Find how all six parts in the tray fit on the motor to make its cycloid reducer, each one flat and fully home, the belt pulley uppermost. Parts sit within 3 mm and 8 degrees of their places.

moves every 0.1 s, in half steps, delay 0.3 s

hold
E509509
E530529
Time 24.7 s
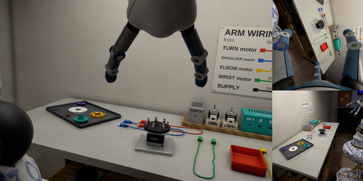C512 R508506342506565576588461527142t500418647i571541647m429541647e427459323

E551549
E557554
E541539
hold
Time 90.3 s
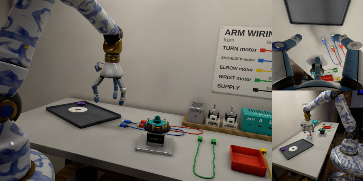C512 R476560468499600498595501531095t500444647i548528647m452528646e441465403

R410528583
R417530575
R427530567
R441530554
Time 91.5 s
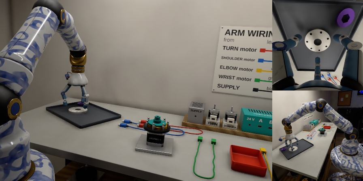C512 R436579506500600498595501531095t500444647i548528647m452528646e431484431

hold
hold
R500504500
R500512500e509504502
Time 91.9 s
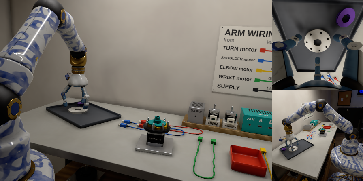C512 R436579506500600498595501531095t500444647i548528647m452528646e431484431

R502516498
R504518497
R500516500
R500512500
R500506500
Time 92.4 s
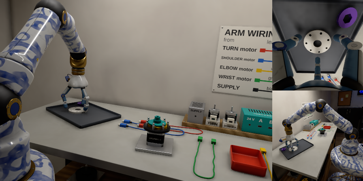C512 R437581506500600498595501531095t500444647i548528647m452528646e432484432

R500504500
R500506500
R500506500
hold
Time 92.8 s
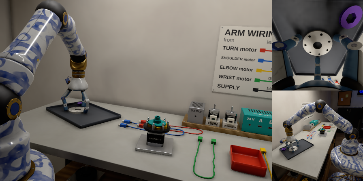C512 R437584506500600498595501531095t500444647i548528647m452528646e432485433

hold
Rt500506500i496497500m505497500
hold
Ri495497500
Rt500504500i495497500m505497500
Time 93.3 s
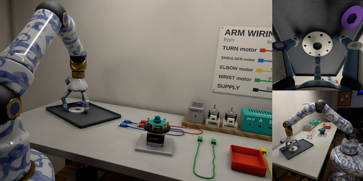C512 R437585506500600498595500531095t500444647i548528646m452528646e432485433

Rt500504500i495497500
Rt500504500m505497500
Rt500501500i499499500m501499500
Rt500504500i494497500m506496500
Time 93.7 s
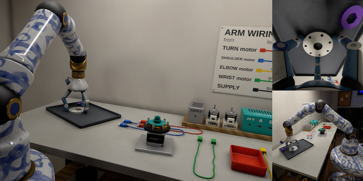C512 R437585506500600498595500531085t500451647i545526646m456526646e432485433

Rt500507499i490494499m510494499
hold
Rt500507499i490494499m510494499
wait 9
R500496500
R500486498
R503468495500498500500
R510452490
R532444474500498500500
R552440453498496500500
